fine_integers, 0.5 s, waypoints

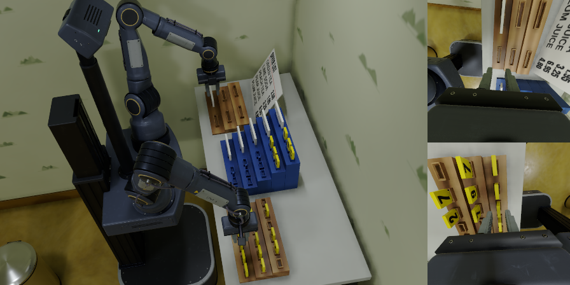R 345 -362 85, 0 0 -100, -100 -1 0, 28. L 344 268 184, 0 0 -100, 100 0 0, 28. Base. Camera 267 -1039 1370, 3 66 -75, 99 -13 -8
34544,-36190,8533,-22262,22137,32,2787,34421,26810,18354,-22190,-22192,24,2819,0,0,0

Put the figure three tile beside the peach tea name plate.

34605,-36010,4591,-22163,22255,28,2787,34385,26821,18356,-22192,-22191,21,2819,-2,3,2
